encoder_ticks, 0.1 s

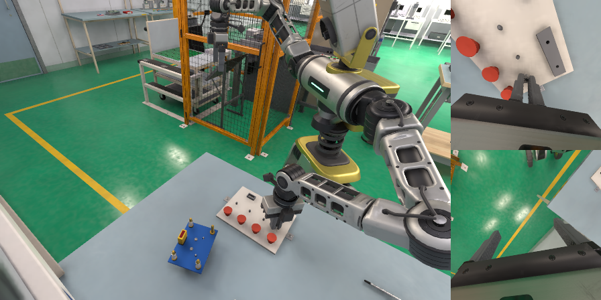R joints -19 125 36 105 -55 92 -147, 377 -317 359, 0 0 -100, 0 100 0, 110. L joints 69 69 -101 132 -116 73 -23, 286 246 32, 0 0 -100, -100 0 0, 11. Torso joints 477. Base. Camera 565 616 647, -20 -76 -61, -98 21 6
1828,3474,2455,3242,1423,3094,371,110,2834,2830,901,3547,723,2881,1791,11,477,0,0,2048

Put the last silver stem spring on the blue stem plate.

1828,3474,2455,3243,1423,3094,371,110,2854,2842,918,3566,751,2904,1787,0,477,0,0,2048
